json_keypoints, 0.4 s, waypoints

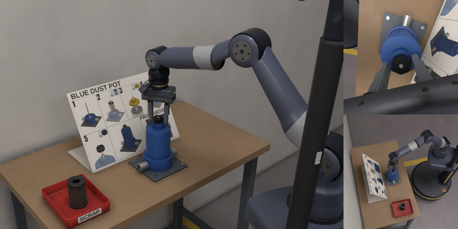R 533 341 200, 0 -1 -100, 58 82 -1, 45. Camera -720 712 866, 85 -28 -45, -31 -95 2
{"arm": {"points": [532.9, 342.0, 319.8, 514.0, 314.6, 200.0, 551.6, 367.6, 199.6]}}

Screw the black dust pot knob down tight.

{"arm": {"points": [533.6, 341.6, 319.9, 541.5, 309.9, 199.9, 524.9, 372.8, 199.9]}}
